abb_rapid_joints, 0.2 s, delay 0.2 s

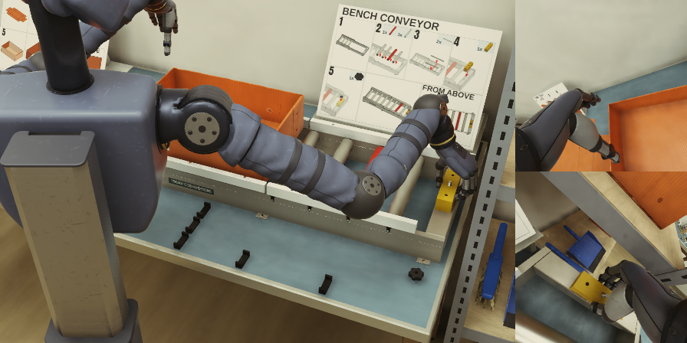R joints -15 59 34 74 29 -90 77, 292 -762 98, 5 14 -99, -33 -93 -15, 30, tips 15 23 124, 22 68 125, 4 68 125, -12 67 122, -27 65 109. L joints 73 -7 -51 80 25 -108 55, 587 -85 334, 0 0 -100, -100 0 0, 96, tips 15 12 123, 21 -106 124, 4 -106 125, -13 -107 122, -28 -104 102. Torso joints 760. Base. Camera -959 -361 1132, 78 3 -62, 3 -100 -2
T_ROB_R: MoveAbsJ [-14.7,59.1,34.4,74.3,28.9,-90.2,76.8], vmax, fine, tool0;
T_ROB_R: g_MoveTo 30.3;
T_ROB_R: Set_thumb [14.8,23.2,123.9];
T_ROB_R: Set_index [22.5,68.5,125.4];
T_ROB_R: Set_middle [4.2,68.5,125.4];
T_ROB_R: Set_ring [-12.4,67.3,121.5];
T_ROB_R: Set_little [-27.4,64.6,108.8];
T_ROB_L: MoveAbsJ [73.2,-6.7,-50.8,80.4,24.8,-107.9,54.9], vmax, fine, tool0;
T_ROB_L: g_MoveTo 96.0;
T_ROB_L: Set_thumb [15.0,12.0,123.1];
T_ROB_L: Set_index [21.1,-105.6,124.2];
T_ROB_L: Set_middle [4.0,-106.2,125.3];
T_ROB_L: Set_ring [-12.6,-106.9,121.5];
T_ROB_L: Set_little [-28.1,-104.4,102.2];
Set_torso [760.5];
Set_base [0.0,0.0,0.0];

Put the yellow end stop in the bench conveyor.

T_ROB_R: MoveAbsJ [-14.0,58.8,33.3,73.4,28.6,-89.3,76.9], vmax, fine, tool0;
T_ROB_R: g_MoveTo 15.8;
T_ROB_R: Set_thumb [18.1,65.2,105.9];
T_ROB_R: Set_index [20.4,41.5,114.4];
T_ROB_R: Set_middle [4.1,57.1,121.4];
T_ROB_R: Set_ring [-12.0,60.7,119.5];
T_ROB_R: Set_little [-27.3,62.4,108.4];
T_ROB_L: MoveAbsJ [73.3,-6.9,-50.9,80.0,24.8,-107.7,54.8], vmax, fine, tool0;
Set_base [0.2,0.0,0.0];
